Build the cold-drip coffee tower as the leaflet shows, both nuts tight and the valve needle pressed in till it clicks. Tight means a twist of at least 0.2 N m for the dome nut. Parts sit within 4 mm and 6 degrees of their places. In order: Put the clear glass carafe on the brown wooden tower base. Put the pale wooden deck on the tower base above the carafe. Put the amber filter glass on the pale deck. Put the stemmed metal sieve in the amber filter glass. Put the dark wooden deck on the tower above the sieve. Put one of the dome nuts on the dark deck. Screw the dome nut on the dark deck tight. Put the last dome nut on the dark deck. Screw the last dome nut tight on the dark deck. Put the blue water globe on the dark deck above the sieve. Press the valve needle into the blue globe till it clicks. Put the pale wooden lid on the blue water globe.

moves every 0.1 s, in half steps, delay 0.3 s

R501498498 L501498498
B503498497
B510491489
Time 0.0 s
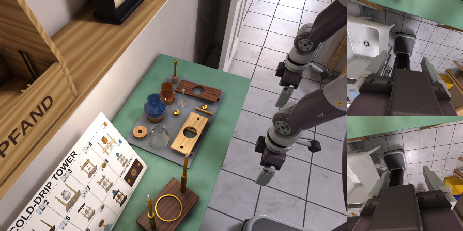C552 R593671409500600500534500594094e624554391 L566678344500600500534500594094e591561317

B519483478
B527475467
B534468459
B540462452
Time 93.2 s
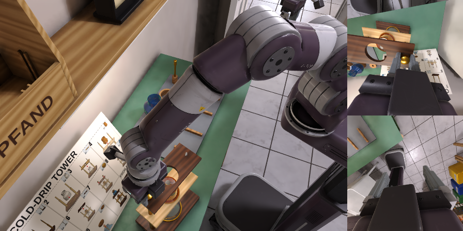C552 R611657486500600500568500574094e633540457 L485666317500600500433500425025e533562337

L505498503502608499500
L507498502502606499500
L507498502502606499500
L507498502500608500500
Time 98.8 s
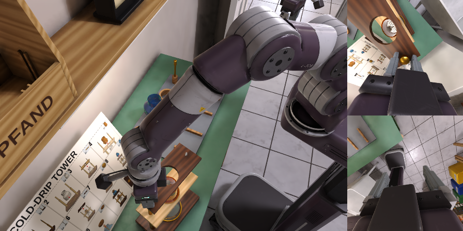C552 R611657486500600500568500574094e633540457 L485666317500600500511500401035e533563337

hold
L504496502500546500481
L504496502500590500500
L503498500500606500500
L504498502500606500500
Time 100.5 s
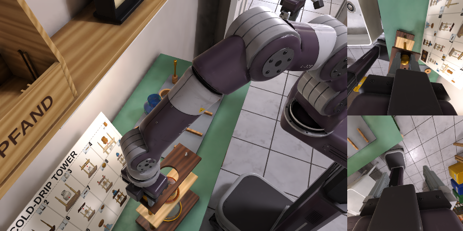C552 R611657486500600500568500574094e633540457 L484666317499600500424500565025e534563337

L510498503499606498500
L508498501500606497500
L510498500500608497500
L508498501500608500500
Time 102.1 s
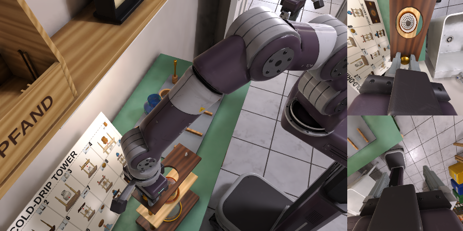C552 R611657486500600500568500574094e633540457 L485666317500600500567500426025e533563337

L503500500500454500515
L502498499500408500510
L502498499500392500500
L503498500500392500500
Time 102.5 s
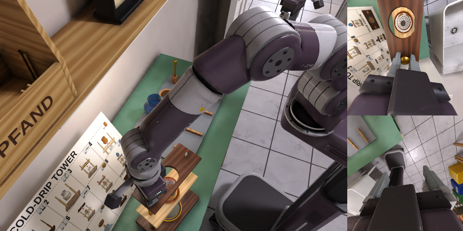C552 R611657486500600500568500574094e633540457 L485666317500600500560500420025e533563337

L503498500500392500500
L503496500500392500500
L504496502500392500500
L504496502500394500500
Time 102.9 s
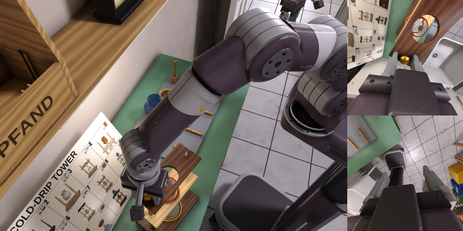C552 R611657486500600500568500574094e633540457 L485666317500600500599500483040e533563337

L503498500500394500500
L503498500500394500500
L503498500500394500500
L504498499500394500500
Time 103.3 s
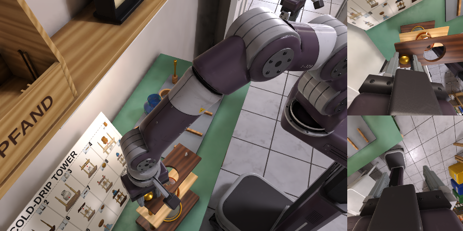C552 R611657486500600500568500574094e633540457 L485666317500600500579500562035e533563337

L504498499500392500500
L504496502500392500500
L504496502500394500500
L503498500500394500500
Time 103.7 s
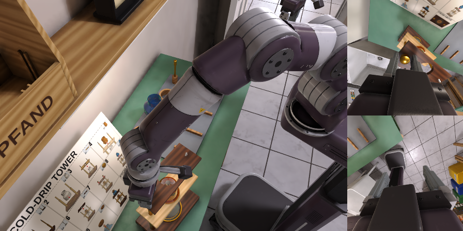C552 R611657486500600500568500574094e633540457 L485666317500600500509500600035e533563337

L503498500500392500500
L503496500501394502500
L503496500501394502500
L503498500500394500500
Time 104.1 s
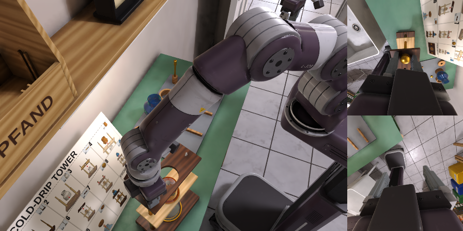C552 R611657486500600500568500574094e633540457 L485666317500600500441500581035e533563337

L503498500500394500500
L503498500500400500500
L503498500498438501500
hold
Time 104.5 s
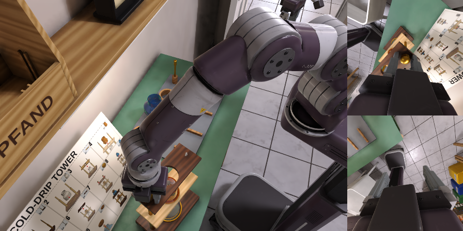C552 R611657486500600500568500574094e633540457 L485666317500600500400500502035e533563337

L504498502500498500500
hold
L503498500500508500481
L503496500500542500500
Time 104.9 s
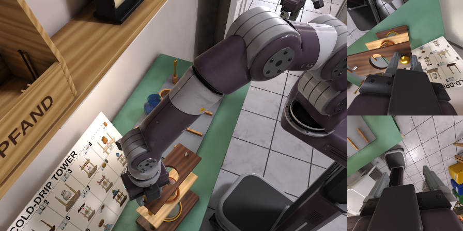C552 R611657486500600500568500574094e633540457 L485666317500600500411500455035e534563337

L504496502500576500500
L505496503500592500500
L505496503500596500500
L505498503500596500500
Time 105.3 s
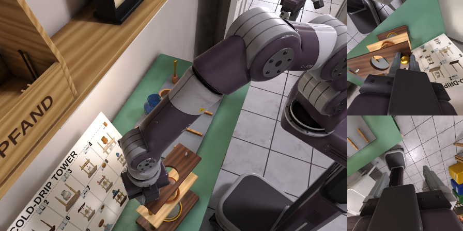C552 R611657486500600500568500574094e633540457 L485666317500600500408500461025e533563337

L505498503500596500500
L505498503502594499500
L505498503502594499500
L505498503500596500500
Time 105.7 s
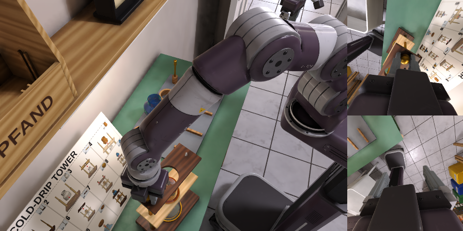C552 R611657486500600500568500574094e633540457 L485666317500600500404500529025e534563337

L505498503500596500500
L505498503500596500500
L505498503500596500500
L505498503500594500500
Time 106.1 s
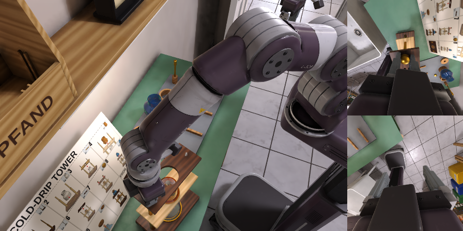C552 R611657486500600500568500574094e633540457 L485666317500600500448500585025e534563337

L504498502499594498500
L507498502499596498500
L505498503500592500500
L505498503500572500500
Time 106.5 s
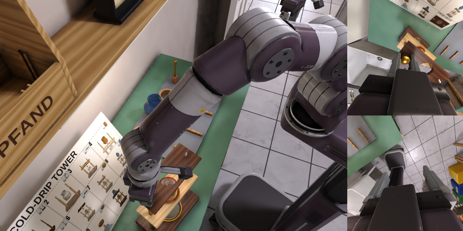C552 R611657486500600500568500574094e633540457 L485666317499600500519500598025e534563337

L505498503500552500500
L505498503500544500500
L505498503500542500500
L505498503500542500500
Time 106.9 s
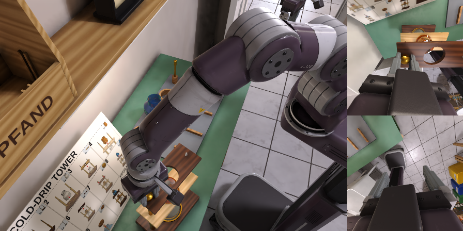C552 R611657486500600500568500574094e633540457 L485666317500600500580500559025e533563337

L504498502500542500500
L504498502502542499500
L504498502500542500500
L504498502500542500500
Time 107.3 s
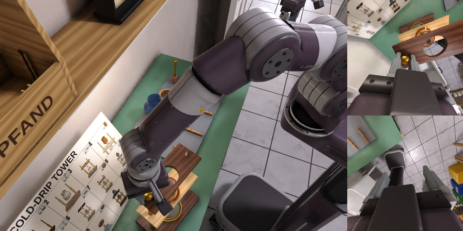C552 R611657486500600500568500574094e633540457 L485666317500600500595500530025e533563337

L504498502500540500500
L506498501500530500500
L506498501500520500500
L504498499500516500500
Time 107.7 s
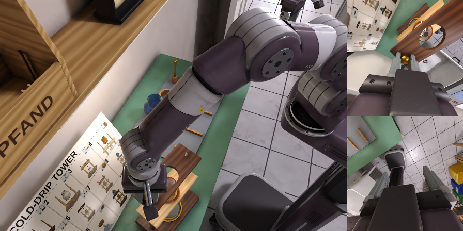C552 R611657486500600500568500574094e633540457 L485666317500600500600500503025e533563337

L504498502500514500500
L504498502500514500500
L504498502500516500500
L503498500500526500500
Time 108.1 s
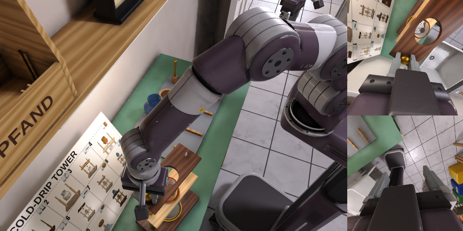C552 R611657486500600500568500574094e633540457 L485666317500600500598500481025e533563337

L503498500500536500500
L504498499500540500500
L504498499500542500500
L503498500500500500500
